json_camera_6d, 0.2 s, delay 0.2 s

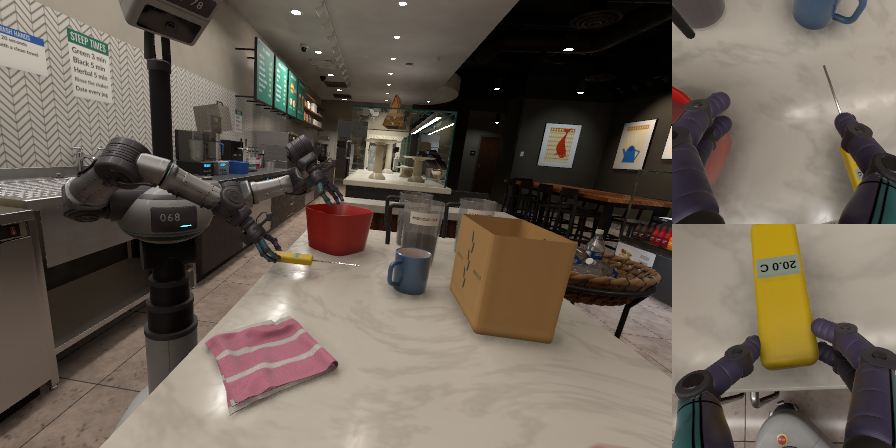R -147 76 778, 67 72 16, -12 33 -94, 26, tips 0 -16 95, 8 20 97, -8 21 96. L -4 -61 834, 55 83 -6, -38 18 -91, 59, tips 0 35 96, 8 -35 97, -8 -35 97. Camera 1176, 8 -97 -22
{"right": {"position": [-0.147, 0.076, 0.778], "rotation": [0.730, -0.609, -0.310, -0.124, 0.328, -0.936], "gripper": 0.026, "thumb": [0.000, -0.016, 0.095], "index": [0.008, 0.020, 0.097], "middle": [-0.008, 0.021, 0.096]}, "left": {"position": [-0.004, -0.061, 0.834], "rotation": [0.743, -0.526, -0.414, -0.376, 0.183, -0.908], "gripper": 0.059, "thumb": [0.000, 0.035, 0.096], "index": [0.008, -0.035, 0.097], "middle": [-0.008, -0.035, 0.097]}}

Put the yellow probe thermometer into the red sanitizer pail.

{"right": {"position": [-0.147, 0.062, 0.776], "rotation": [0.682, -0.488, -0.545, -0.216, 0.578, -0.787], "gripper": 0.011, "thumb": [0.000, 0.013, 0.075], "index": [0.008, -0.012, 0.080], "middle": [-0.008, -0.003, 0.087]}, "left": {"position": [-0.004, -0.061, 0.834], "rotation": [0.743, -0.526, -0.414, -0.376, 0.183, -0.908], "gripper": 0.060, "thumb": [0.000, 0.036, 0.096], "index": [0.008, -0.035, 0.097], "middle": [-0.008, -0.036, 0.097]}}
